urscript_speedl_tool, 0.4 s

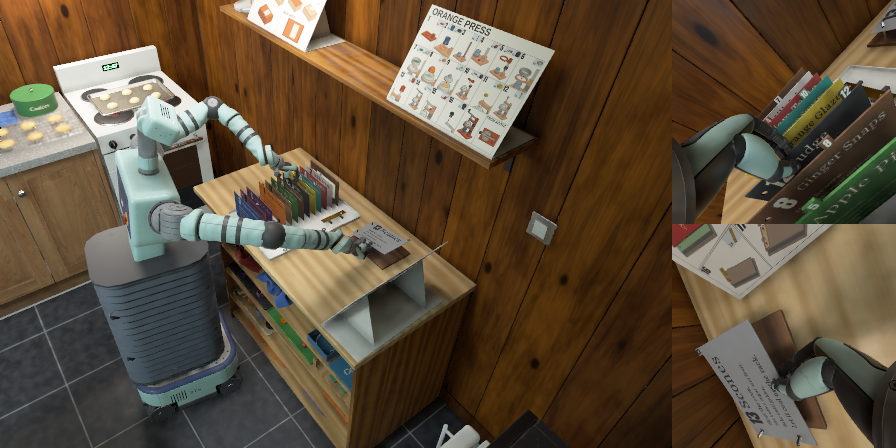R 175 1327 1423, 62 10 78, 14 96 -24, 0, tips 13 36 104, 17 45 105, 3 44 105. L -146 1264 1737, 9 100 4, -79 10 -60, 9, tips 13 -28 104, 17 -50 105, 4 -50 105. Base. Camera 1391, 2 65 76, 100 -3 0

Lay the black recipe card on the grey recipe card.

speedl(in_tool([-0.007, 0.019, 0.003, -0.01, -0.01, 0.05]), a=5) # right
rq_move(255) # right
set_thumb([0.000, 0.000, 0.000]) # right
set_index([0.000, 0.000, 0.000]) # right
set_middle([0.000, 0.000, 0.000]) # right
speedl(in_tool([0.000, 0.000, 0.000, 0.00, 0.00, 0.00]), a=5) # left
rq_move(225) # left
set_thumb([0.000, 0.000, 0.000]) # left
set_index([0.000, 0.000, 0.000]) # left
set_middle([0.000, 0.000, 0.000]) # left
set_base([0.000, 0.000, 0.000])
